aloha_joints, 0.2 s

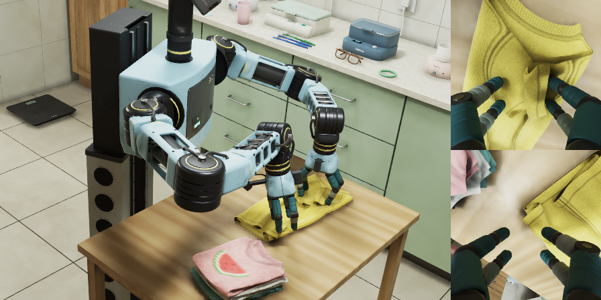R joints 95 50 -98 132 76 -84 -32, 392 -136 864, 22 -2 -97, -41 90 -12, 41, tips 18 -29 131, 19 29 131, -19 29 131, -19 -29 131. L joints 68 30 -74 105 -107 98 64, 435 73 827, 0 -1 -100, 99 -12 0, 59, tips 19 38 131, 19 -38 131, -19 -38 131, -19 38 131. Torso joints 608. Base. Camera 612 -1409 1766, -25 84 -49, 94 32 7
[1.195, 0.525, -1.298, 1.824, -1.869, 1.715, 1.111, 0.53, 0.019, 0.038, 0.131, 0.019, -0.038, 0.131, -0.019, -0.038, 0.131, -0.019, 0.038, 0.131, 1.651, 0.866, -1.711, 2.298, 1.325, -1.469, -0.556, 0.37, 0.018, -0.029, 0.131, 0.019, 0.029, 0.131, -0.019, 0.029, 0.131, -0.019, -0.029, 0.131, 0.608, 0.000, 0.000, 0.000]

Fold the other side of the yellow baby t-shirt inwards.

[1.195, 0.531, -1.296, 1.846, -1.864, 1.723, 1.126, 0.54, 0.019, 0.037, 0.131, 0.019, -0.037, 0.131, -0.019, -0.037, 0.131, -0.019, 0.037, 0.131, 1.647, 0.866, -1.704, 2.256, 1.393, -1.460, -0.755, 0.38, 0.018, -0.029, 0.131, 0.019, 0.029, 0.131, -0.019, 0.030, 0.131, -0.019, -0.030, 0.131, 0.608, 0.000, 0.000, 0.000]
